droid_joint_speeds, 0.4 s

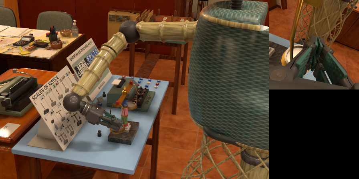R joints 85 5 61 84 -38 -98 -129, 488 107 141, -86 -27 -43, -31 95 0, 1. Torso joints 803. Base. Camera -141 1404 997, 35 -83 -42, -92 -40 3

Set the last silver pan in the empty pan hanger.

[0.00, 0.00, 0.00, -0.01, 0.00, 0.00, 0.00, 1.00, 0.000, 0.000, 0.000, 0.000]
